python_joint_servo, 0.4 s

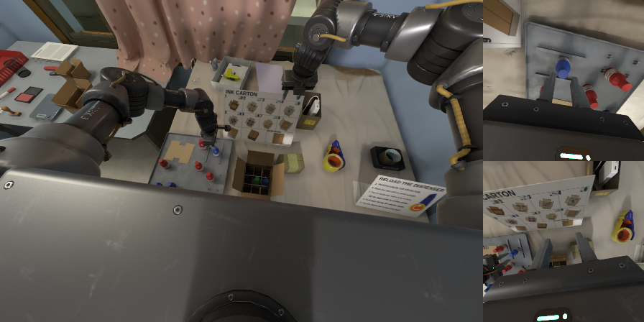R joints 95 13 -105 77 -72 -6 148, 645 -122 390, 26 0 -97, 11 -99 3, 46. L joints 71 21 -115 73 -55 -8 -127, 521 213 134, 0 0 -100, -100 1 0, 29. Torso joints 941. Base. Camera 111 8 874, 41 6 -91, 14 -99 0
right.servo_j([1.658, 0.219, -1.826, 1.338, -1.249, -0.099, 2.583])
right.gripper.move(0.046)
left.servo_j([1.239, 0.361, -2.001, 1.281, -0.962, -0.146, -2.208])
left.gripper.move(0.029)
torso.move(0.941)
base.move(0.000, 0.000, 0.000)

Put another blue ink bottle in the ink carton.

right.servo_j([1.658, 0.219, -1.826, 1.336, -1.248, -0.099, 2.582])
left.servo_j([1.232, 0.355, -2.004, 1.266, -0.954, -0.145, -2.215])
left.gripper.move(0.036)
